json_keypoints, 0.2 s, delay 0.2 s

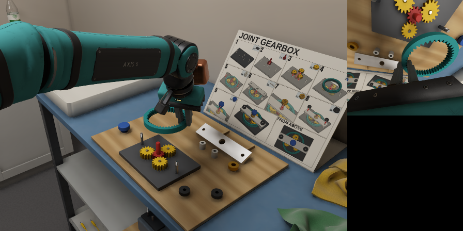R 621 26 105, 31 9 -95, -26 96 0, 13. Camera -35 -408 591, 70 50 -51, 58 -81 -1
{"arm": {"points": [584.0, 15.3, 218.7, 625.7, 9.9, 105.1, 617.1, 41.4, 105.2]}}

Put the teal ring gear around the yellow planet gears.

{"arm": {"points": [509.1, -17.2, 204.4, 549.3, -18.8, 90.5, 540.9, 7.3, 90.4]}}
